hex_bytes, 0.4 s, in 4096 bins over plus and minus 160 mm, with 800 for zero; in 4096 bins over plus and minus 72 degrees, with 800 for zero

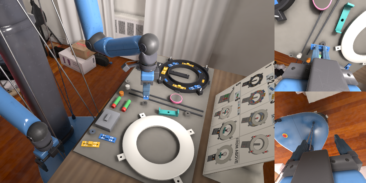R -370 839 417, 0 100 0, -47 0 -88, 94. L 54 552 588, 1 100 -2, -5 -2 -100, 13. Base. Camera 1393, 2 69 73, 100 -3 0

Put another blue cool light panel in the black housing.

800800800800800800000AA441780680180A6C3FFF800800800
